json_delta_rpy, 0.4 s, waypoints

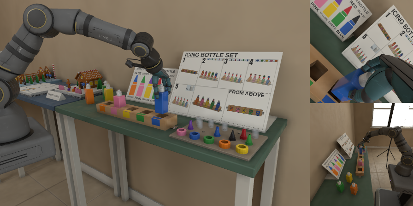R 542 -239 124, 0 0 -100, 98 17 0, 34, tips 12 15 104, 17 61 105, 4 62 106. Base. Camera -9 -855 329, 62 74 -28, 76 -65 -4

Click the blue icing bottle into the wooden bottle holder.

{"arm": {"position": {"x": 1.1, "y": 0.6, "z": -10.5}, "rotation": {"roll": 0.0, "pitch": 0.0, "yaw": 0.5}, "grip": 0.24, "thumb": {"thumb_x": 2.7, "thumb_y": 30.4, "thumb_z": -9.8}, "index": {"index_x": -0.5, "index_y": -19.6, "index_z": -5.9}, "middle": {"middle_x": -0.2, "middle_y": -11.6, "middle_z": -3.4}}, "base": {"forward": 0.2, "left": 0.0, "turn_left": 0.0}}
